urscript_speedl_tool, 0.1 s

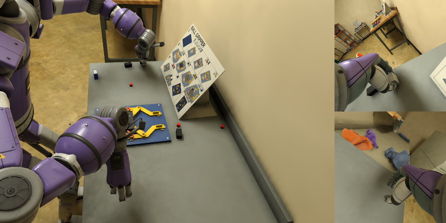R -68 646 316, 0 100 0, 22 0 -98, 28, tips 15 25 124, 24 68 125, 6 69 125, -10 40 66. L -69 707 1106, 0 100 0, 34 0 -94, 22, tips 15 -28 124, 23 -65 125, 7 -65 125, -10 -40 59. Base. Camera 1575, 7 70 71, 100 -10 0

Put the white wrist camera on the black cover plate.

speedl(in_tool([0.000, 0.000, 0.000, 0.00, 0.00, 0.00]), a=5) # right
rq_move(180) # right
set_thumb([0.000, 0.000, 0.000]) # right
set_index([0.000, 0.000, 0.000]) # right
set_middle([0.000, 0.000, 0.000]) # right
set_ring([0.000, 0.000, 0.000]) # right
speedl(in_tool([0.000, 0.000, -0.019, 0.00, 0.00, 0.00]), a=5) # left
rq_move(235) # left
set_thumb([0.000, 0.000, 0.000]) # left
set_index([0.000, 0.000, 0.000]) # left
set_middle([0.000, 0.000, 0.000]) # left
set_ring([0.000, -0.010, -0.015]) # left
set_base([0.000, 0.000, 0.00])
